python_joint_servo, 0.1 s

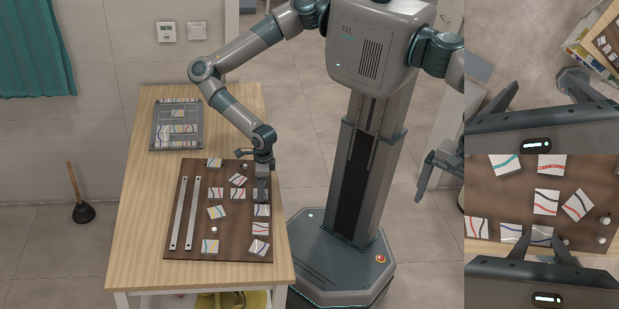R joints 57 35 -99 115 -128 78 -43, 427 -136 31, 0 0 -100, -77 -63 0, 54. L joints 86 68 -61 100 93 -115 33, 539 489 476, 0 0 -100, 0 -100 0, 128. Torso joints 895. Base. Camera 1397 626 1262, -56 -52 -65, -68 73 0
right.servo_j([0.988, 0.610, -1.731, 2.001, -2.230, 1.355, -0.751])
right.gripper.move(0.054)
left.servo_j([1.498, 1.178, -1.061, 1.745, 1.623, -2.009, 0.572])
left.gripper.move(0.128)
torso.move(0.895)
base.move(0.000, 0.000, 0.000)

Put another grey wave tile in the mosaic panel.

right.servo_j([1.014, 0.637, -1.709, 2.056, -2.198, 1.391, -0.712])
right.gripper.move(0.046)
left.servo_j([1.498, 1.179, -1.061, 1.746, 1.623, -2.009, 0.572])
